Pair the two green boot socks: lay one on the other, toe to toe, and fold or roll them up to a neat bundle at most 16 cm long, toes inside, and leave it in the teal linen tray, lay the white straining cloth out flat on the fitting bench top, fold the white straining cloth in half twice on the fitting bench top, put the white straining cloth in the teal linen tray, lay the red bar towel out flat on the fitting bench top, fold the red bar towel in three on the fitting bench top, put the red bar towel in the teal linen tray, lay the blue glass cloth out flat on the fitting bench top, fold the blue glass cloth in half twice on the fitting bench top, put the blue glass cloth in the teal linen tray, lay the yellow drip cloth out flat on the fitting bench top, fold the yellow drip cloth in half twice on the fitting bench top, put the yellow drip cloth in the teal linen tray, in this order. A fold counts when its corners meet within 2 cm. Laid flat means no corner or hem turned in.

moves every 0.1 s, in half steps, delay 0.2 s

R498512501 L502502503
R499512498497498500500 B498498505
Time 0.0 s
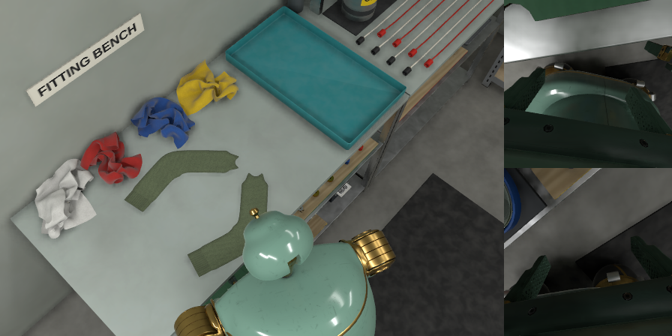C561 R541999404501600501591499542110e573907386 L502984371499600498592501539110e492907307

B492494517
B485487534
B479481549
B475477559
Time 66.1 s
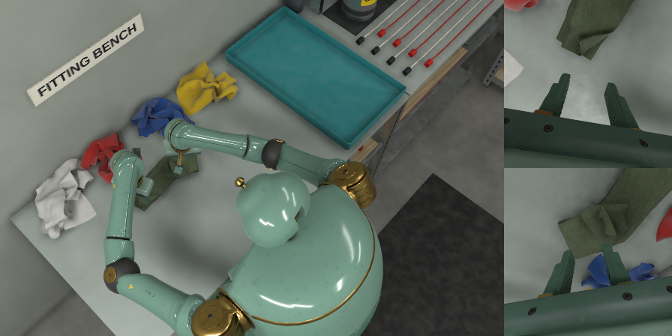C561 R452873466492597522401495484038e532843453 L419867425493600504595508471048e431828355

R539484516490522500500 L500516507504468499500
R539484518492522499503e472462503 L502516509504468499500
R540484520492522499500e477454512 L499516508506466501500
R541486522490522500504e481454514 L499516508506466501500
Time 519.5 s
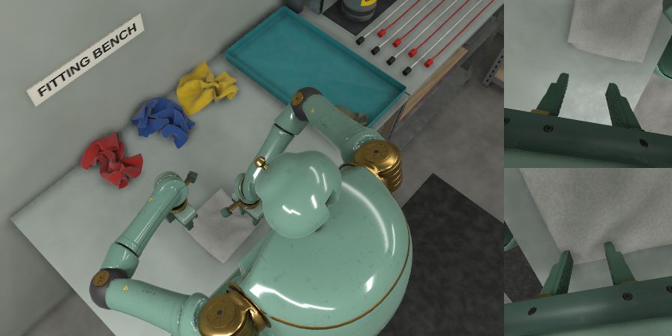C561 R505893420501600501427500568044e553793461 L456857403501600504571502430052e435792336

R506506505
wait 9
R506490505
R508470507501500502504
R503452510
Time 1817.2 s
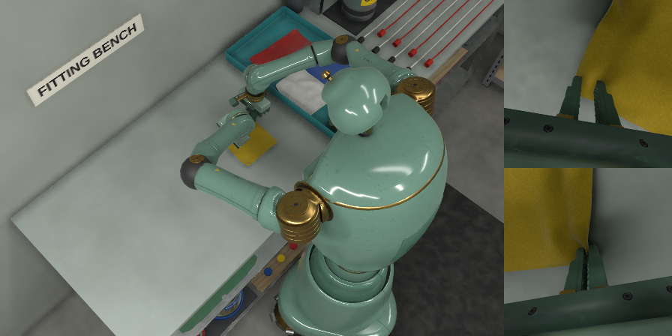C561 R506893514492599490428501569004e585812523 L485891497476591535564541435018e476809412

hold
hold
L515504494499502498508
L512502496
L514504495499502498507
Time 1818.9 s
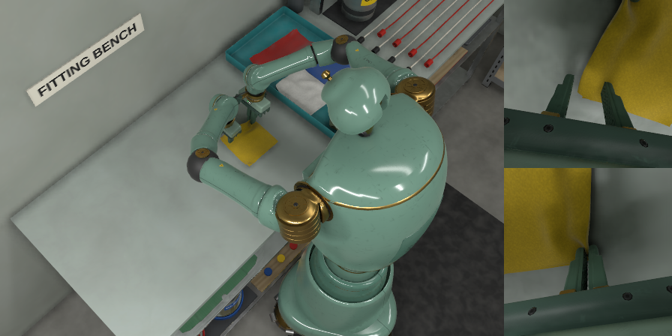C561 R506893514492599490428501569004e585812523 L484892499499599513570510430038e481810418

L583492490494522485500
L584490489498524491496
L586490491501524494500
L584490492
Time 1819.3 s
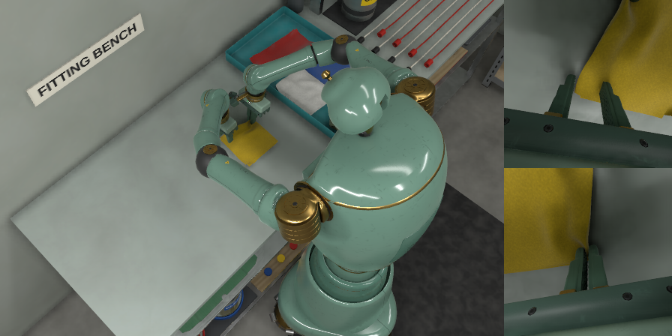C561 R506893514492599490428501569004e585812523 L484893498510599503570494429034e485812422

hold
hold
hold
L583490490504524495496
L580490490505522496500
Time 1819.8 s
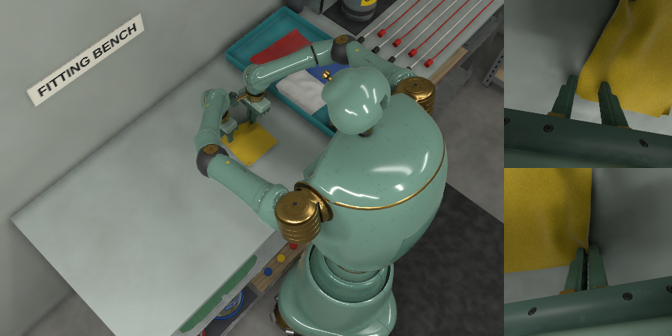C561 R506893514492599490428501569004e585812523 L484893498510599502570494429030e486812422

L578490491506522498500
L574490492508520501500
L568490491508518501496
L566492491510518503500
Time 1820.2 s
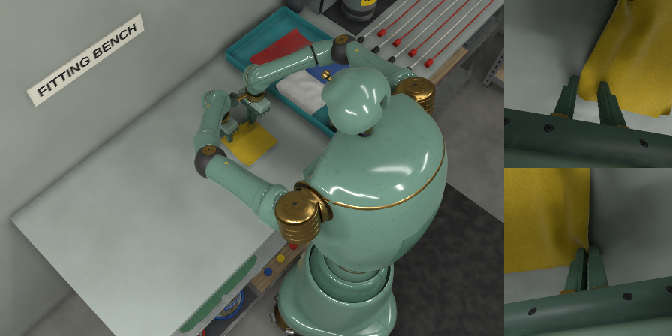C561 R506893514492599490428501569004e585812523 L484893498509600504571496429027e485812421

L561492491508518504500
L556492491509516506500
L554494492510514507500
L550494493509514506500
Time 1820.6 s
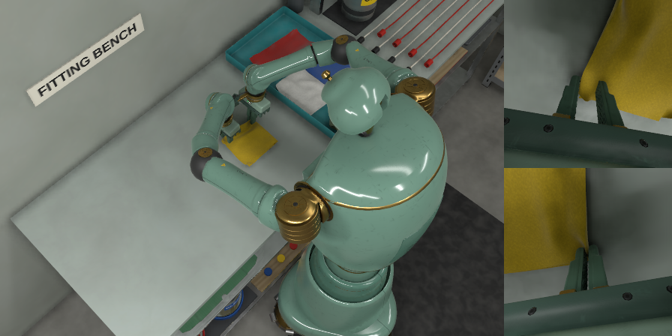C561 R506893514492599490428501569004e585812523 L484893497504600509571504429023e482811419

L547494492507512502500
hold
hold
hold
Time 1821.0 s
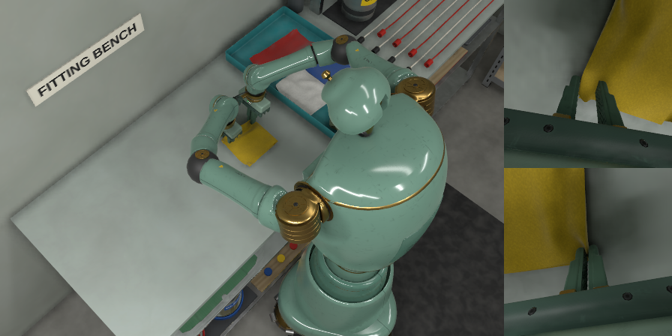C561 R506893514492599490428501569004e585812523 L485892497498599514570511430023e480810417

hold
L547496492502512499500
L545496494504512502500
L542496493505512504496
L541496492506510505500
L538498491509510506500
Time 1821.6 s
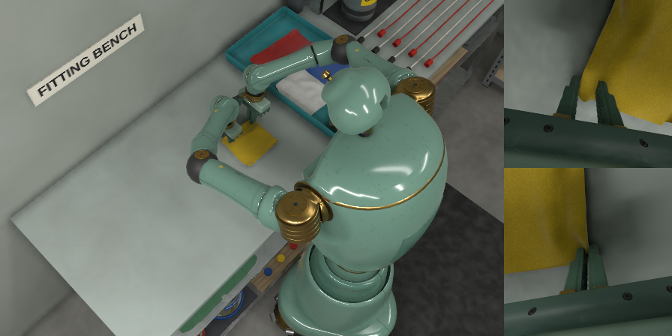C561 R506893514492599490428501569004e585812523 L485892497497599515570513430023e479810416

L534498492509508506500
L531498492509506508500
L531498492509506508500
L530498493506506505500
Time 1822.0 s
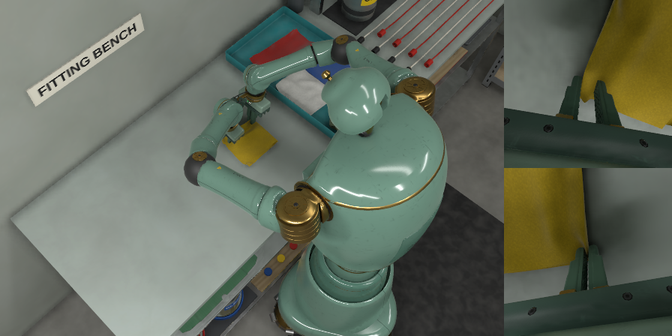C561 R506893514492599490428501569004e585812523 L485892497492598520569520431019e478809414

L528500494504506502500
hold
L527500492500506500500
hold
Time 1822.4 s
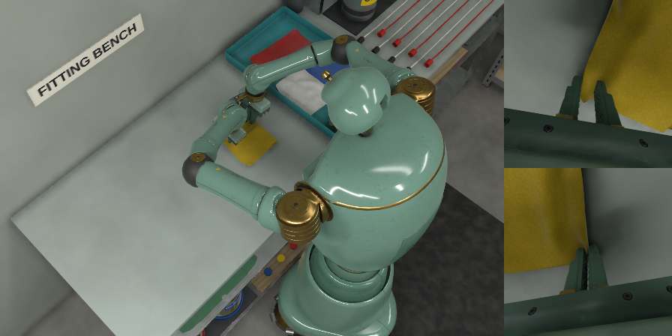C561 R506893514492599490428501569004e585812523 L485892497487596525568527432019e477809413

L528500494500506500497
L530502493
L528502491499506498500
L528500491496506495500
L531500492495506494496
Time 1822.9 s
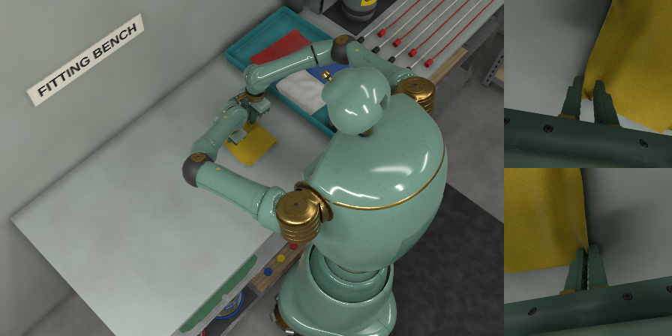C561 R506893514492599490428501569004e585812523 L485892497486596525568527432016e477809413

L534502492494508492500
L536502491493508490500
L537500490493508490500
L538500491494508492500
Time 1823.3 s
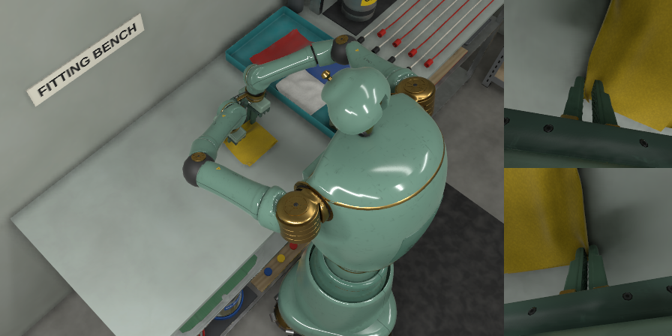C561 R506893514492599490428501569004e585812523 L485892497489597522568523431012e478809414

hold
L538498491499510496500
hold
hold
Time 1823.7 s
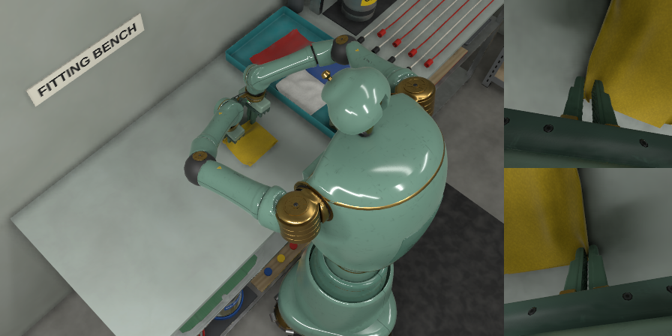C561 R506893514492599490428501569004e585812523 L485892497493598518570518431012e478809415

hold
L538500491498510497497
L541500492495510494500
L546498491493510490500
L550498490490512487500
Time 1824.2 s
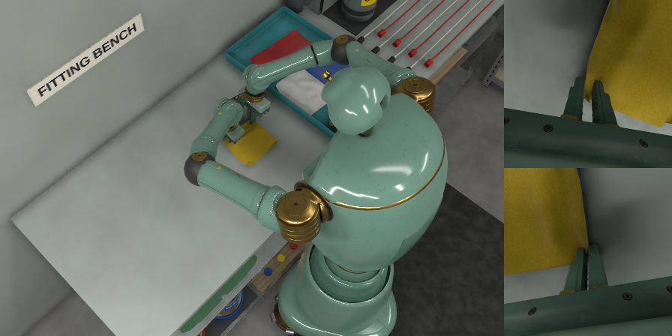C561 R506893514492599490428501569004e585812523 L485892497494598518570517430010e478809415

L552498489489514486497
L554498489492514486500
L560498490492516486500
L560496490
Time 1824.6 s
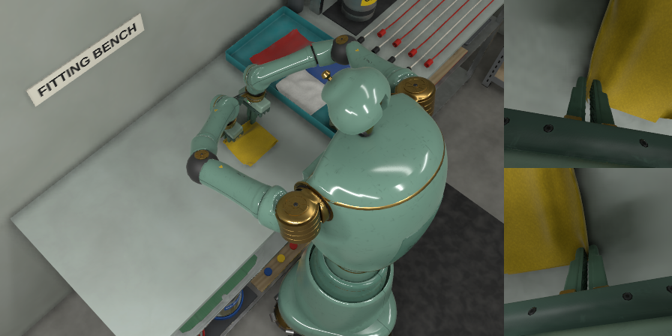C561 R506893514492599490428501569004e585812523 L486892496501599511571508430007e480810417

hold
L557496489500516497496
hold
L558500491501516494505
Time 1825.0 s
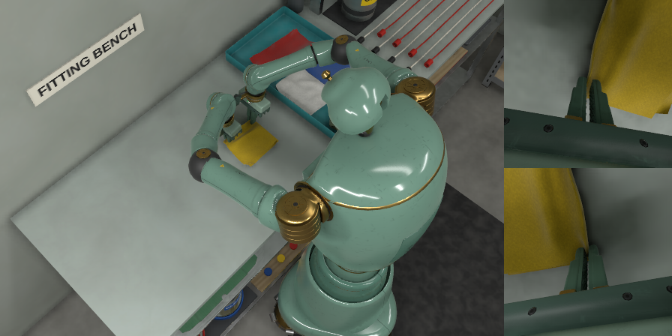C561 R506893514492599490428501569004e585812523 L486892496505600507571502429006e481811418

R506492455 L554492492502514496500
L552490493
hold
L556492491500516497500
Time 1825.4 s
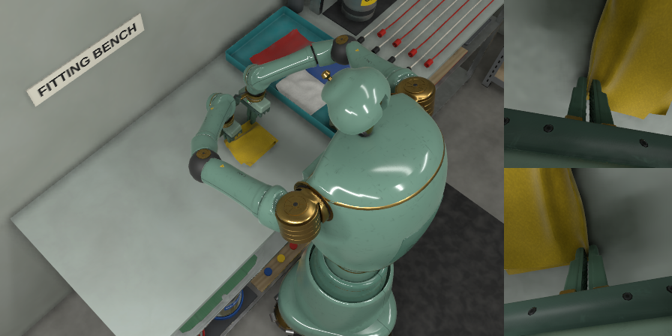C561 R506893514492599490428501569004e585812523 L486892496505600507571501430006e481811418

hold
L554492492500516497497
L554492492502516496509
L554488492
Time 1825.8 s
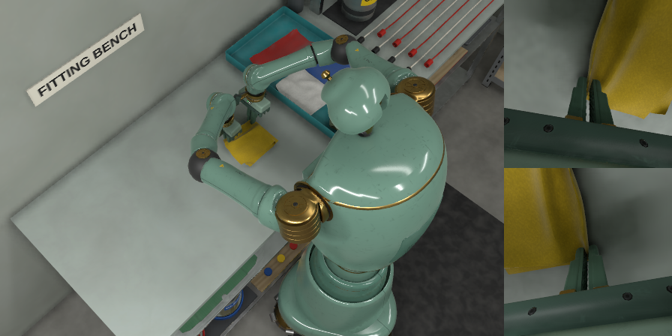C561 R506893514492599490428501569004e585812523 L486891496505600507571502430006e481810418

L552482493502516496512
L550474493
L550470490500516497513
L550466490
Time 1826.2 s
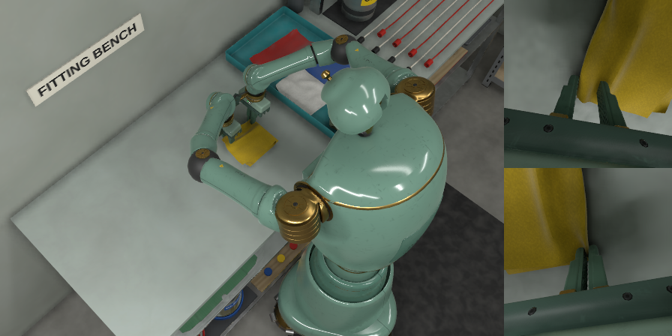C561 R506893514492599490428501569004e585812523 L485890496505600508571502429027e480810417

L552462489500516497503
L552464486500514497500
L550466483500514497504
L550470477500512497500
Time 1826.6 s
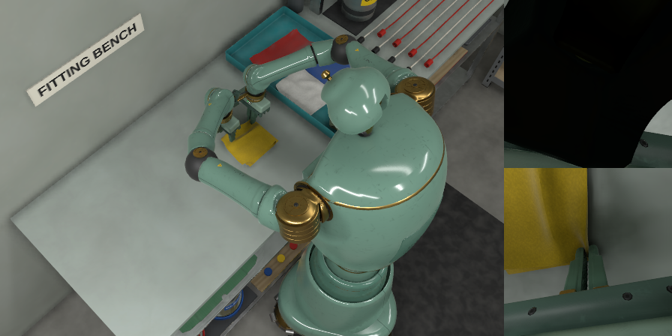C561 R506893514492599490428501569004e585812523 L485885496505600507570502429043e479807416

L551472474500512497503
L550474470
L548474467499510498503
L544478465
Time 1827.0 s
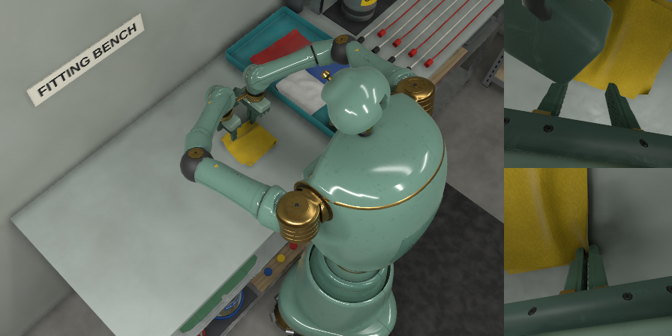C561 R506893514492599490428501569004e585812523 L486879493505600508571502429050e476803414

L543484468500508500500
L538488471
L534490475
L528494481
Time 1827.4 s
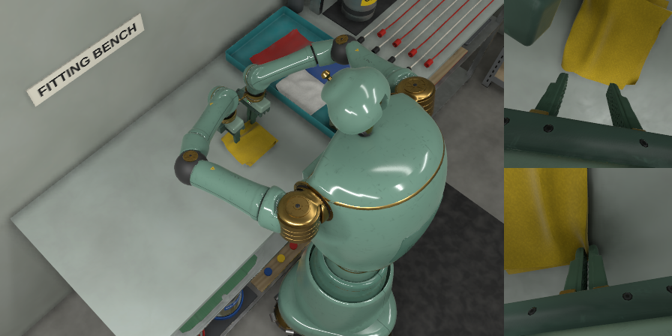C561 R506893514492599490428501569004e585812523 L489875488504600508571502429053e473800410

L526498488499506498505
hold
L524498492500506500497
hold
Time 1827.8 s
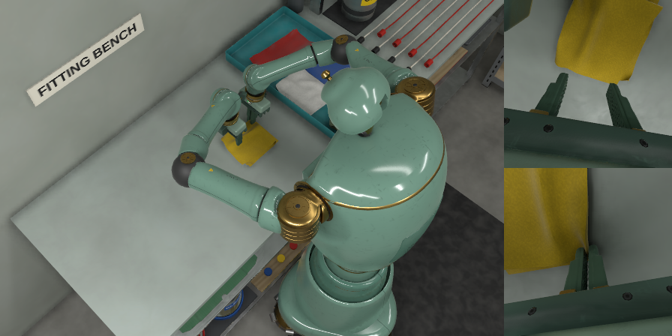C561 R506893514492599490428501569004e585812523 L490874486505600507570502429058e472799408

hold
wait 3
L520500493
hold
hold
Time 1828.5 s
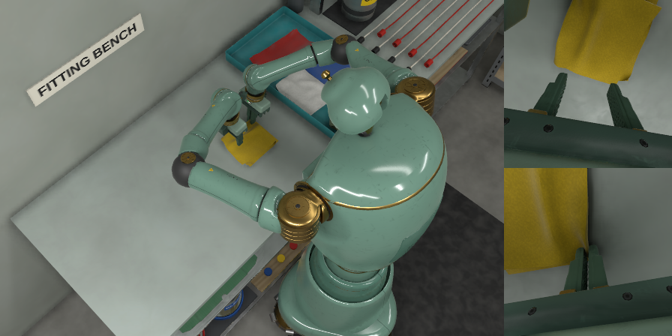C561 R506893514492599490428501569004e585812523 L490874486504600507570502429055e472799408

hold
R506488455498488501500 L519494488502506496503
R506484455500488500500 L516490481504506495497
R508476454502488499500 L511488472505506494500
R508470454503488498500 L508484467507504492500
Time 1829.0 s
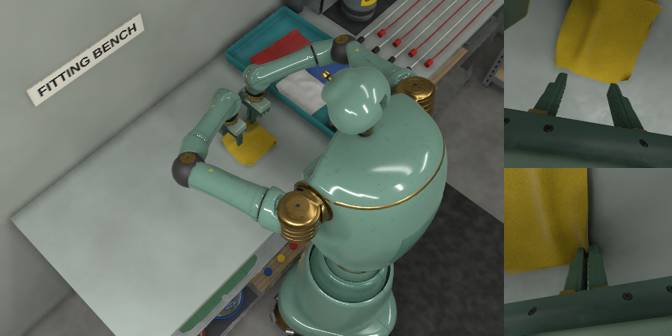C561 R506893514492599491428501569004e585811523 L490874485505600508570502429057e472799407

R509466456505488496500 L507482462508504491500
R509462456505488496500 L508482461510504490497
R511460454505488494500 L511482464510506490500
R514462455508488491500 L513480468510504490500
